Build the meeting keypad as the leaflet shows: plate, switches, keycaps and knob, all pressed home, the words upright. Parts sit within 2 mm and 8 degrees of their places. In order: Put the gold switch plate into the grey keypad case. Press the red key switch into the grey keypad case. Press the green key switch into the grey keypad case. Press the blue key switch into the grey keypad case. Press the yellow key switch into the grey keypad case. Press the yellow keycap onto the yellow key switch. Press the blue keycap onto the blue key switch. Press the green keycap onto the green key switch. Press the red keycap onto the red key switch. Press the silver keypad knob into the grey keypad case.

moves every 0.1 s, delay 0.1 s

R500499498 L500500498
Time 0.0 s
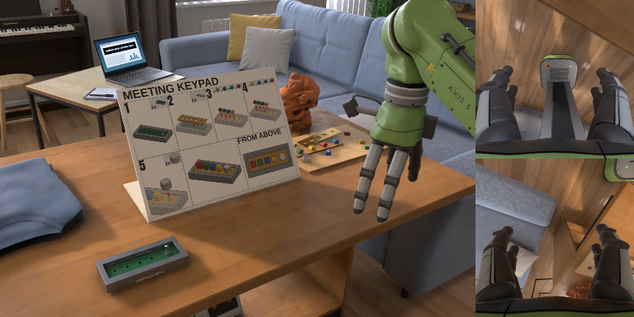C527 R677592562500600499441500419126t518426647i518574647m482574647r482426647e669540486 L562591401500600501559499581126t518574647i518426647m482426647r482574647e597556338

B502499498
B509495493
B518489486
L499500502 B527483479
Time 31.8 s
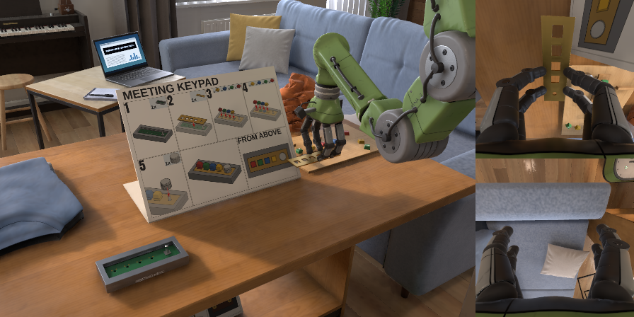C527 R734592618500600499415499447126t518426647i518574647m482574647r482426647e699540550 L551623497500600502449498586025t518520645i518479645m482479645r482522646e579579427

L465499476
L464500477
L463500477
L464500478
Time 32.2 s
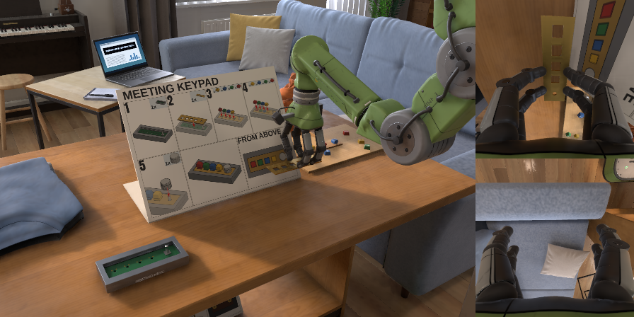C527 R734592618500600499415499447126t518426647i518574647m482574647r482426647e699540550 L537623488500600502449499586025t518520645i518479645m482479645r482522646e580578426

L464500476
L464500474
L463500473
L462500473
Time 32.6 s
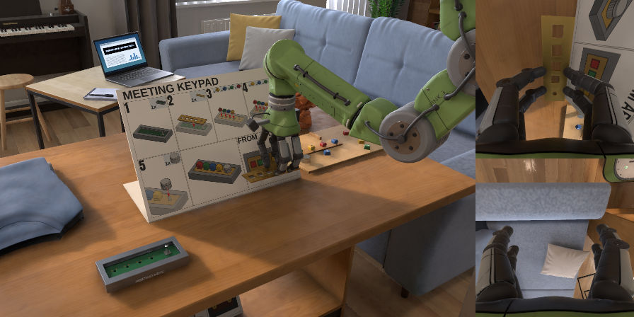C527 R734592618500600499415499447126t518426647i518574647m482574647r482426647e699540550 L522623478500600501449499586025t518520645i518479645m482479645r482522646e579577428

L463501474
L464501475
L465500475
L466500475
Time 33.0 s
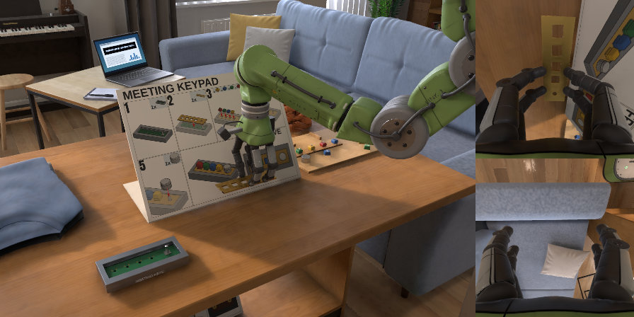C527 R734592618500600499415499447126t518426647i518574647m482574647r482426647e699540550 L507624467500600501449499586025t518520645i518479645m482479645r482522646e573576431

L466499474
L467499473
L467499472
L468500470
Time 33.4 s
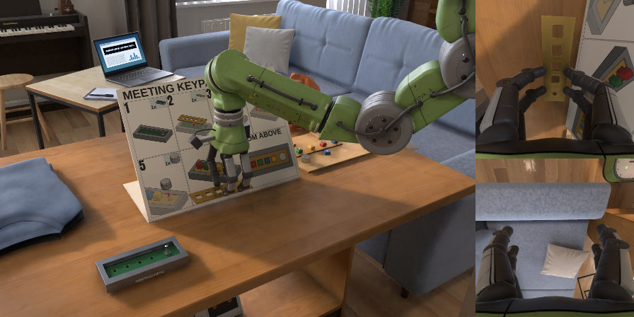C527 R734592618500600499415499447126t518426647i518574647m482574647r482426647e699540550 L493624456500600501449499586025t518520645i518479645m482479645r482522646e565575433

L470499468
L471499468
L471500468
L471502467
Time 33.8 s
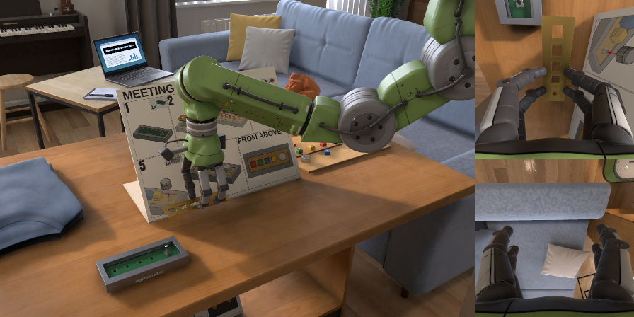C527 R734592618500600499415499447126t518426647i518574647m482574647r482426647e699540550 L481624443500600501449499586025t518520645i518479645m482479645r482522646e556573432

L473502466
L474501466
L475502466
L476502468
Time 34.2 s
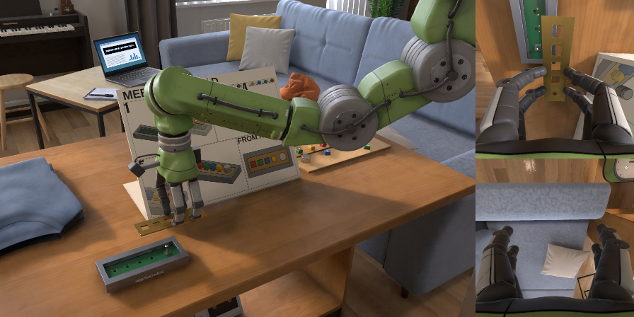C527 R734592618500600499415499447126t518426647i518574647m482574647r482426647e699540550 L470625429500600501449499586025t518520645i518479645m482479645r482522646e546571428

L478502472
L481502476
L486502481
L491502486
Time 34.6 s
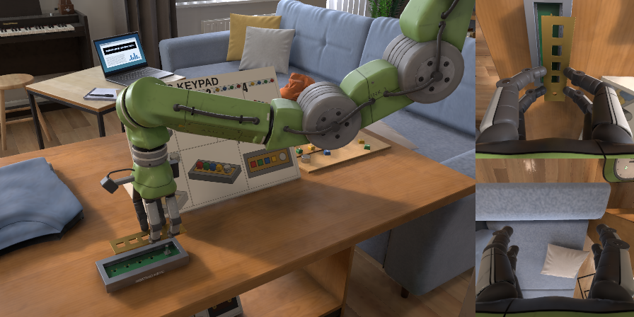C527 R734592617500600499415499447126t518426647i518574647m482574647r482426647e699540550 L462626419500600501449499586025t518520645i518479645m482479645r482522646e538569425

L496501492
hold
L500499499
hold
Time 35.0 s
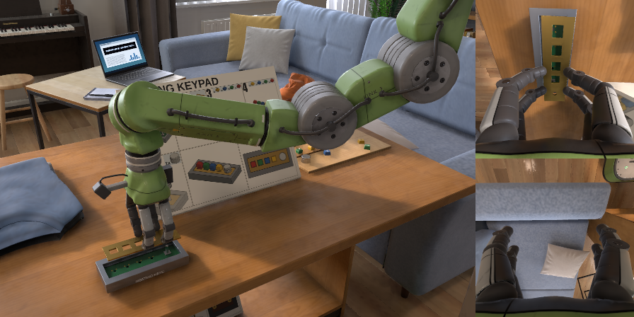C527 R734592617500600499415500447126t518426647i518574647m482574647r482426647e699540550 L461626417499600501449499586025t518520645i518479645m482479645r482522646e537569424

hold
hold
hold
L500500500
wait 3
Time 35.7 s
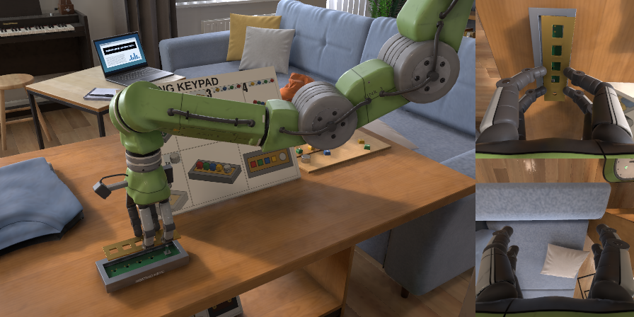C527 R734592618500600499415500447126t518426647i518574647m482574647r482426647e699540550 L461627417499600501449499586025t518520645i518479645m482479645r482522646e537569424

L500502497
L500505496501499500500
L500506495
L500506495501499500500
L499506495501499500500
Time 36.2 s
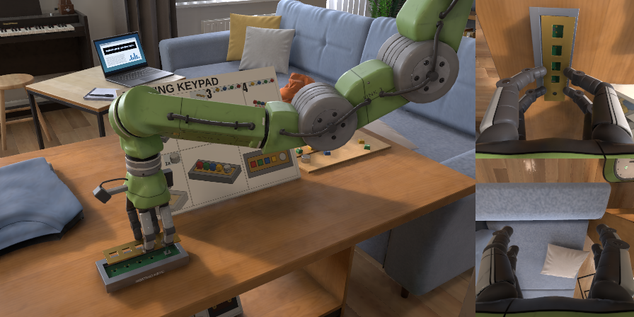C527 R734592617500600499415500447126t518426647i518574647m482574647r482426647e699540550 L461629416499600502448498586025t518520645i518479645m482479645r482522646e537569423

L499506496502499500500
hold
hold
hold
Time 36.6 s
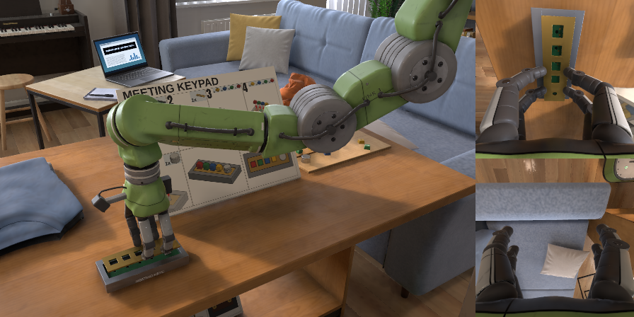C527 R734592617500600499415500447126t518426647i518574647m482574647r482426647e699540550 L460631415499600504447497585025t518520645i518479645m482479645r482522646e537570423

L501500499
L501502499
L500504499
L500504499
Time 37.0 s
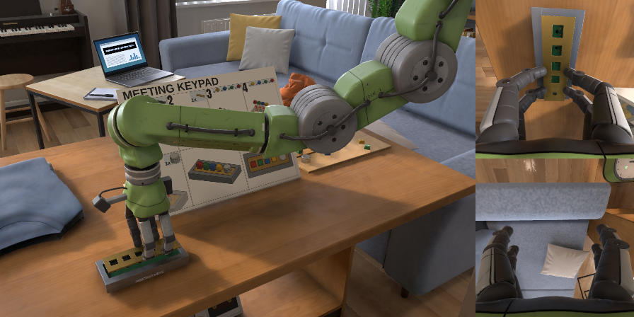C527 R734592618500600499415500447126t518426647i518574647m482574647r482426647e699540550 L461632415499600504447497585025t518520645i518479645m482479645r482522646e537570423

L500504499
L500505499
L500504498
hold
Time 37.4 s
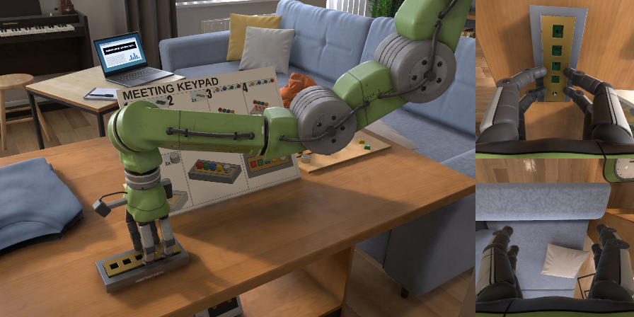C527 R734592617500600499415500447126t518426647i518574647m482574647r482426647e699540550 L460634415499600504447497585025t518520645i518479645m482479645r482522646e537570423

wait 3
L500499500
hold
hold
L500500499
L500501499
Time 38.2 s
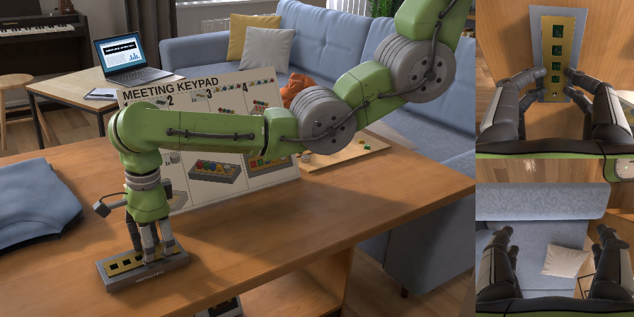C527 R734592617500600499415500447126t518426647i518574647m482574647r482426647e699540550 L460634415499600504447497585025t518520645i518479645m482479645r482522646e537570423

hold
hold
L501500499
L501501499
hold
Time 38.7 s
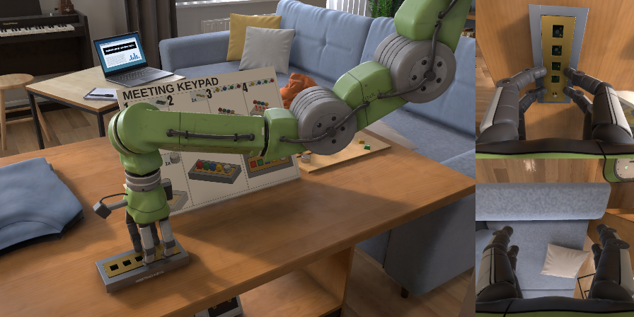C527 R734592618500600499415500447126t518426647i518574647m482574647r482426647e699540550 L461634415499600504447497585025t518520645i518479645m482479645r482522646e537571423

hold
L500501499t500494498i500512496m500512496r500485495
Lt500501500i500504499m500504499r500494498
Lt500508501i500493501m500494501r500505500
Lt500511501i500490501m500490501r500508500
Lt500509502i500488502m500489502r500510501
Li500487502m500490501r500506501
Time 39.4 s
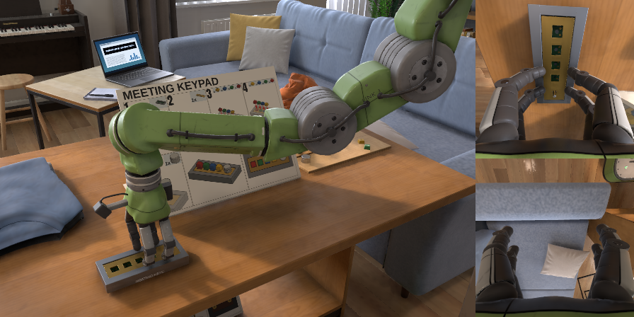C527 R734592618500600499415499447126t518426647i518574647m482574647r482426647e699540550 L460634415499600503447497585040t518530646i518474646m482473646r482529646e537571423

Li500490501m500492501
Li500492501
Li500493501
hold
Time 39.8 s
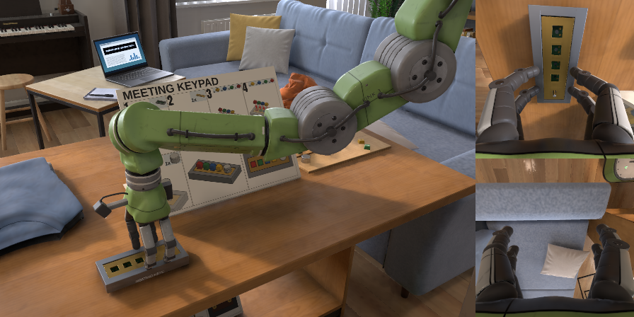C527 R734592618500600499415499447126t518426647i518574647m482574647r482426647e699540550 L460634415499600503447497585048t518531647i518467646m482466647r482531647e537571423

hold
L500500498499501499500i500496501m500499501
L499498498498502499500i500497501
L497497498i500499501m500502500
L495496497499500500500i500504500m500503500
L495497496i500505499m500503499
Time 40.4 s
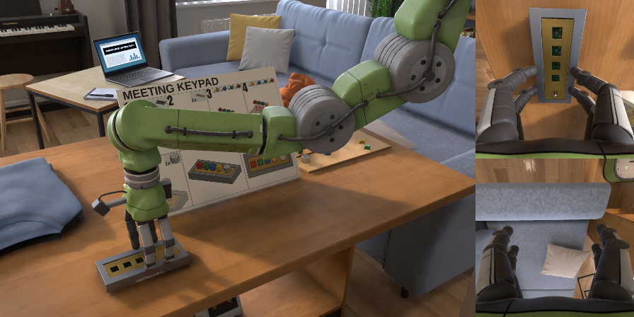C527 R734592618500600499415500447126t518426647i518574647m482574647r482426647e699540550 L460633414500600501449499586051t518531647i518464647m482466647r482531647e535570423

L494497496
hold
hold
hold
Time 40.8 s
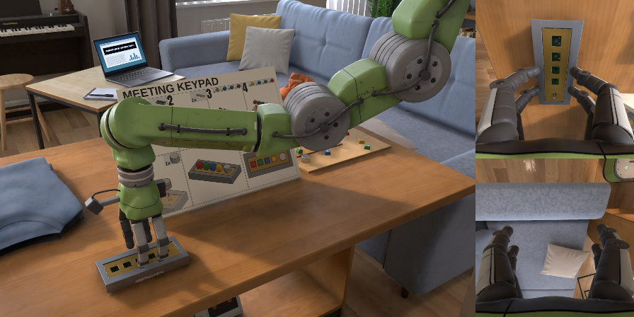C527 R734592618500600499415500447126t518426647i518574647m482574647r482426647e699540550 L458632413500600501449500586046t518531647i518469646m482469647r482531647e534569423

hold
L499500498t500493500i500505500m500505500r500494500
L498500498t500488500i500511500m500511500r500489500
L497499498t500487499i500512500m500512500r500488500
L497499498500500501500t500487499i500512500m500512500r500488500
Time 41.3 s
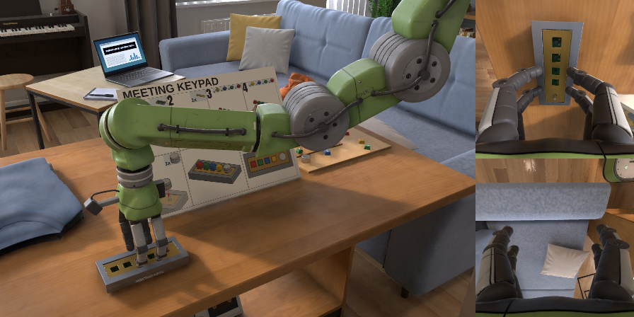C527 R734592618500600499415499447126t518426647i518574647m482574647r482426647e699540550 L457632413500600501449500586028t518520647i518477647m482477647r482523647e533568423

L498500498t500494500i500511500m500511500r500489500
L500502498t500495500i500505500m500505500r500494500
L500502498i500505500m500505500r500495500
L500503498t500495499i500505498m500505498r500494498
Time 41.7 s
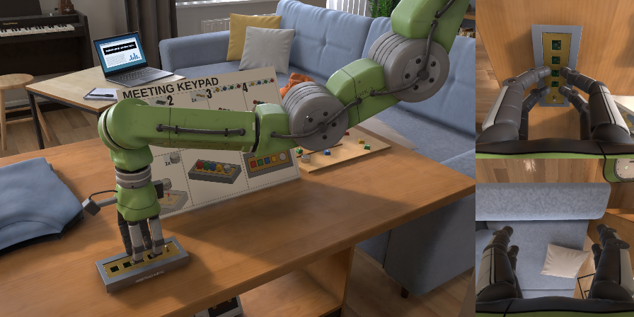C527 R734592617500600499415500447126t518426647i518574647m482574647r482426647e699540550 L457633413499600500449499586011t518513647i518486647m482486647r482514647e533569422

L500503499t500499500i500502500m500502500r500498500
hold
hold
L501501499r500501500
hold
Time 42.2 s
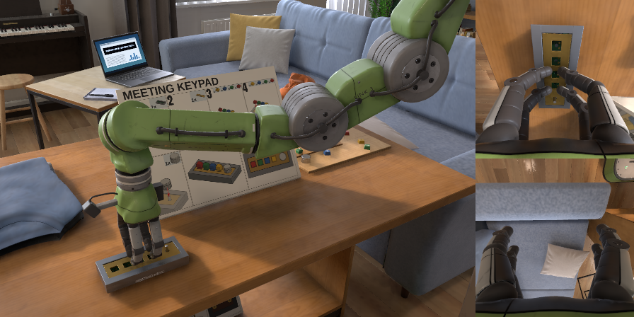C527 R734592618500600499415500447126t518426647i518574647m482574647r482426647e699540550 L457633413499600500449499586008t518511646i518488647m482488647r482511647e533569422

L500500499
L500500499
L500503499
L500506499
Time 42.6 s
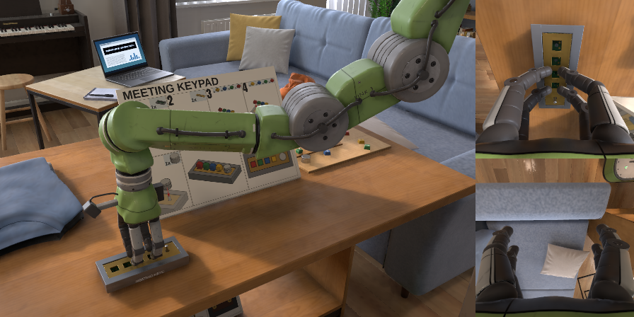C527 R734592618500600499415500447126t518426647i518574647m482574647r482426647e699540550 L457634413499600500449499586008t518512647i518488647m482488647r482512647e533569422

L500507499
L500507499
L500509499
L500510499
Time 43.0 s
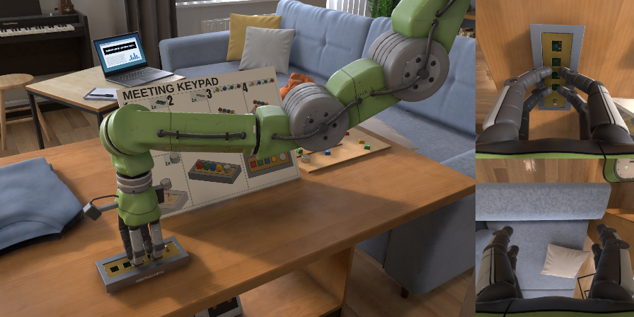C527 R734592618500600499415499447126t518426647i518574647m482574647r482426647e699540550 L457635413499600500449499586008t518512646i518488646m482488646r482512646e533569422

Lt500501500
Lm500500501r500501501
L500511499
Li500500501
Lt500501501
Li500500501
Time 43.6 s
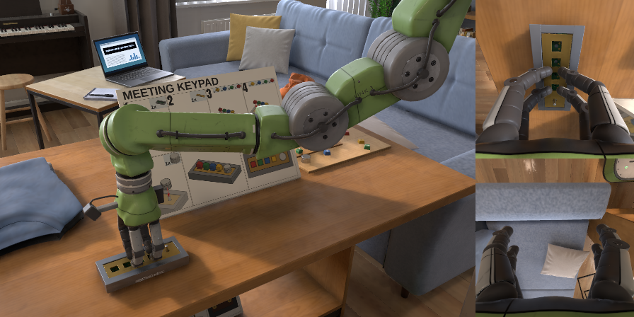C527 R734592618500600499415499447126t518426647i518574647m482574647r482426647e698540550 L457635413499600500449499586008t518512646i518488646m482488646r482511646e532569422

L498501499m500500502r500502502
L500497499
L502492501501500500500m500499501
L506486505
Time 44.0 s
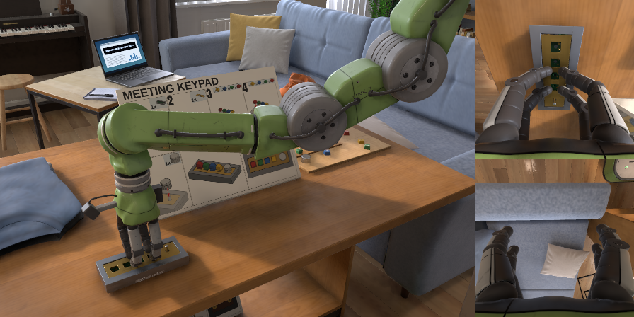C527 R733592618500600499415500447126t518426647i518574647m482574647r482426647e698540550 L456634413499600501449499586009t518512647i518488647m482488648r482513648e533569422

L509483510m500500499r500499499
L512484516
L513487519
L508493513
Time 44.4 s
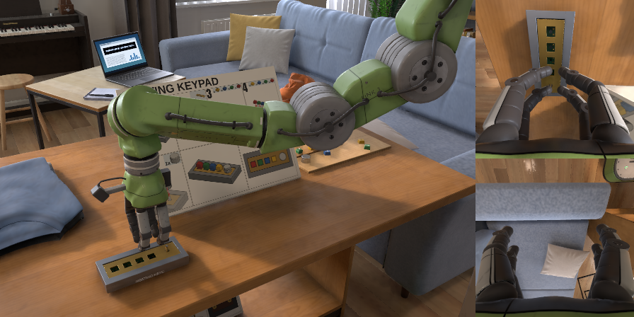C527 R734592617500600499415500447126t518426647i518574647m482574647r482426647e699540550 L461627419499600501449498586009t518512647i518488647m482488647r482512647e538569425

hold
hold
hold
hold
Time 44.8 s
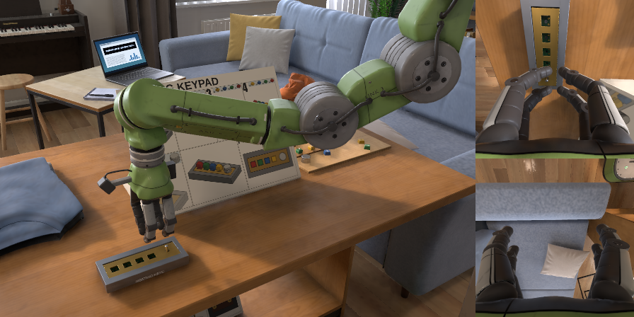C527 R734592618500600499415500447126t518426647i518574647m482574647r482426647e699540550 L461627421499600501449499586009t518512647i518488647m482488647r482512647e538569425

L501500499
Lt500503501i500497501m500497501r500503501
Lt500517505i500482505m500482505r500518505
Lt500536506i500460505m500464505r500536505
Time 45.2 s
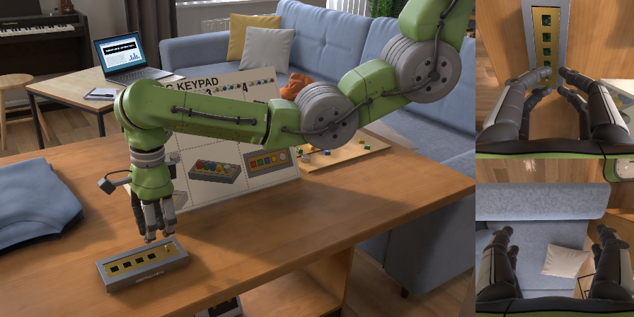C527 R734592618500600499415499447126t518426647i518574647m482574647r482426647e699540550 L462627421499600501449499586017t518517649i518484649m482484648r482516648e538569425

Lt500547501i500454501m500449500r500551500
Lt500540497i500456496m500459497r500542497
Lt500527494i500471494m500469494r500531494
Lt500515496
